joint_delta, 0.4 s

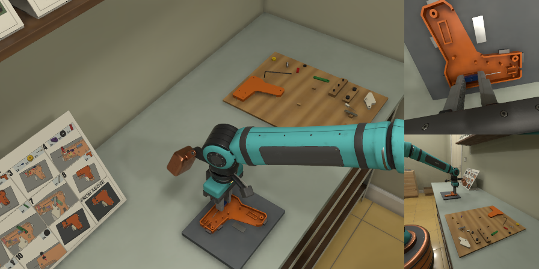R joints -34 0 113 0 67 13, 534 323 39, 0 0 -100, -36 93 0, 22. Camera -66 717 1060, 60 -34 -73, -53 -85 -4

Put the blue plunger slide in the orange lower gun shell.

R500502500500500499495
